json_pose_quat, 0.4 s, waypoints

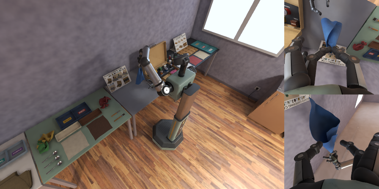R 551 7 239, 49 79 38, -85 52 0, 47, tips 0 -34 145, 23 103 129, 0 31 146, -23 100 132. L 616 87 529, 13 4 -99, -25 97 0, 0, tips 0 8 143, 23 -77 145, 0 -4 144, -23 -77 145. Base. Camera -470 998 1618, 49 -42 -76, -66 -75 -1
{"right": {"position": [0.551, 0.007, 0.239], "rotation": [0.725, -0.270, 0.487, 0.406], "gripper": 0.047, "thumb": [0.000, -0.034, 0.145], "index": [0.023, 0.103, 0.129], "middle": [0.000, 0.031, 0.146], "ring": [-0.023, 0.100, 0.132]}, "left": {"position": [0.616, 0.087, 0.529], "rotation": [0.069, -0.123, 0.990, 0.009], "gripper": 0.000, "thumb": [0.000, 0.008, 0.143], "index": [0.023, -0.077, 0.145], "middle": [0.000, -0.004, 0.144], "ring": [-0.023, -0.077, 0.145]}, "base": [0.000, 0.000, 0.000]}

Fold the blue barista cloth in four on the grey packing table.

{"right": {"position": [0.574, 0.027, 0.243], "rotation": [0.760, -0.238, 0.406, 0.448], "gripper": 0.041, "thumb": [0.000, -0.028, 0.145], "index": [0.023, 0.102, 0.129], "middle": [0.000, 0.027, 0.147], "ring": [-0.023, 0.103, 0.129]}, "left": {"position": [0.617, 0.088, 0.537], "rotation": [0.069, -0.124, 0.990, 0.009], "thumb": [0.000, -0.007, 0.134], "middle": [0.000, 0.019, 0.129], "ring": [-0.023, -0.078, 0.145]}}
